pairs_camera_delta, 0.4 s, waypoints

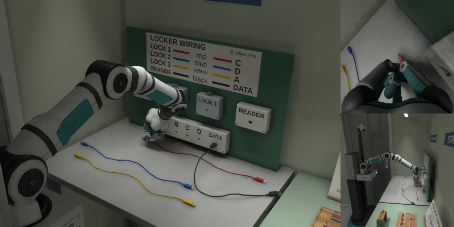R -97 74 1623, -49 48 73, 58 80 -14, 32, tips 0 19 122, -21 7 81, 16 21 147, -15 21 146, 12 13 101. Base. Camera 788, 1 -91 -41

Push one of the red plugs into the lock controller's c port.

position x=-2 y=+13 z=+15 rotation rx=+0.3 ry=+0.1 rz=-0.7 grip=+5 thumb thumb_x=+0 thumb_y=+8 thumb_z=-12 index index_x=+2 index_y=+0 index_z=+11 middle middle_x=+0 middle_y=+0 middle_z=+0 ring ring_x=+0 ring_y=+0 ring_z=+0 little little_x=+6 little_y=-4 little_z=-7
